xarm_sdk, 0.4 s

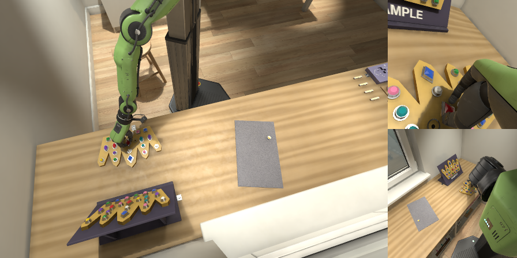R -190 -641 33, 3 1 -100, -39 -92 -2, 9, tips 14 30 125, 15 64 126, 6 45 64, -11 42 57. Base. Camera 202 -855 882, -12 40 -91, 96 29 0
arm.set_servo_cartesian([-189.6, -640.6, 33.3, -178.8, -1.2, -22.9])
arm.set_gripper_position(80)
arm.move_thumb(14.2, 30.3, 125.0)
arm.move_index(15.3, 63.7, 126.1)
arm.move_middle(6.4, 44.8, 64.1)
arm.move_ring(-10.5, 41.9, 57.2)
base.move(0.0, 0.0, 0.0)

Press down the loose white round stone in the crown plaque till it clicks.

arm.set_servo_cartesian([-123.1, -652.7, 55.4, -181.8, 2.4, -14.6])
arm.set_gripper_position(99)
arm.move_thumb(14.9, 27.9, 124.7)
arm.move_index(15.2, 64.8, 125.7)
arm.move_middle(6.4, 42.8, 68.9)
arm.move_ring(-10.5, 40.8, 63.2)
